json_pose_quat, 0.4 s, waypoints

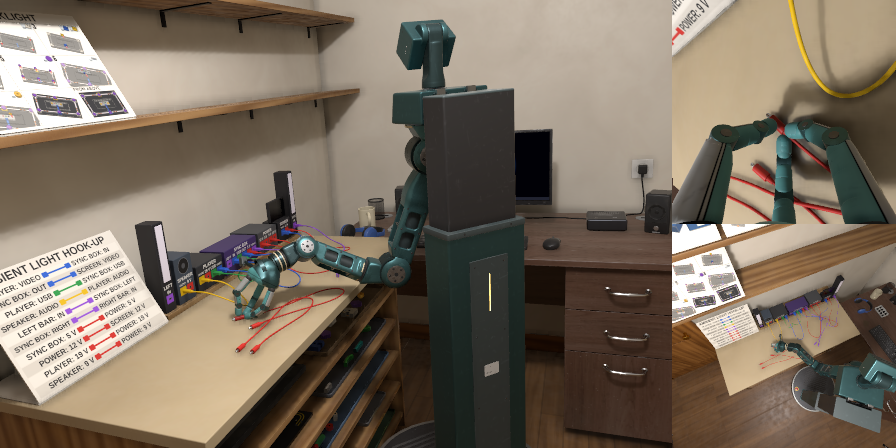R 190 536 834, -3 60 -80, 4 -80 -60, 9, tips 0 -19 152, 9 5 149, -8 5 149. Base. Camera -1232 844 1426, 89 -38 -25, -41 -91 -9
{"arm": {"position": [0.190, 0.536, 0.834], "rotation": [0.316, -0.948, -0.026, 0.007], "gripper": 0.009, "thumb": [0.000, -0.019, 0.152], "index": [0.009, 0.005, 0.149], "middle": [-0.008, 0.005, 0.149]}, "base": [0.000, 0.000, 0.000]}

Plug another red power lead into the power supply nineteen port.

{"arm": {"position": [0.190, 0.536, 0.835], "rotation": [0.320, -0.947, -0.026, 0.009], "gripper": 0.000, "thumb": [0.000, -0.018, 0.152], "index": [0.003, 0.003, 0.146], "middle": [-0.002, 0.002, 0.146]}}
